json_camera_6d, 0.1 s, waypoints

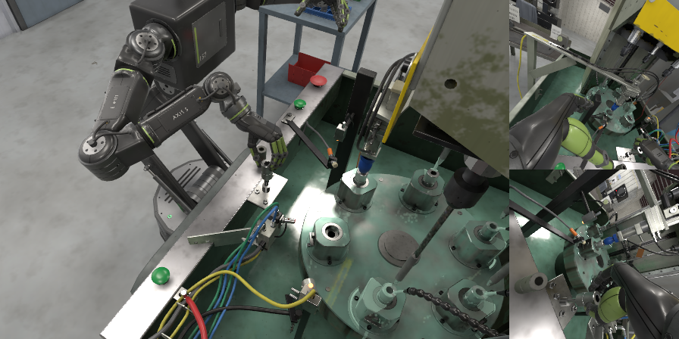R 32 -17 939, 5 91 42, 99 1 -15, 20, tips 15 29 124, 21 62 125, 4 66 126, -12 59 122, -28 60 109. L 171 -398 975, -29 94 -15, -96 -28 8, 96, tips 15 12 123, 21 -106 124, 4 -106 125, -13 -107 122, -28 -104 102. Camera 1719, 2 -65 -76
{"right": {"position": [0.032, -0.017, 0.939], "rotation": [0.136, -0.423, 0.896, 0.989, 0.010, -0.145], "gripper": 0.020, "thumb": [0.015, 0.029, 0.124], "index": [0.021, 0.062, 0.125], "middle": [0.004, 0.066, 0.126], "ring": [-0.012, 0.059, 0.122], "little": [-0.028, 0.060, 0.109]}, "left": {"position": [0.171, -0.398, 0.975], "rotation": [-0.036, -0.168, -0.985, -0.956, -0.282, 0.083], "gripper": 0.096, "thumb": [0.015, 0.012, 0.123], "index": [0.021, -0.106, 0.124], "middle": [0.004, -0.106, 0.125], "ring": [-0.013, -0.107, 0.122], "little": [-0.028, -0.104, 0.102]}}

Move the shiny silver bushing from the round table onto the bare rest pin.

{"right": {"position": [0.032, -0.010, 0.946], "rotation": [0.137, -0.422, 0.896, 0.989, 0.009, -0.146], "gripper": 0.005, "thumb": [0.016, 0.044, 0.120], "index": [0.020, 0.054, 0.122], "middle": [0.004, 0.059, 0.123], "ring": [-0.012, 0.060, 0.122], "little": [-0.027, 0.060, 0.109]}, "left": {"position": [0.171, -0.397, 0.975], "rotation": [-0.036, -0.168, -0.985, -0.956, -0.282, 0.083], "gripper": 0.096, "thumb": [0.015, 0.012, 0.123], "index": [0.021, -0.106, 0.124], "middle": [0.004, -0.106, 0.125], "ring": [-0.013, -0.107, 0.122], "little": [-0.028, -0.104, 0.102]}}
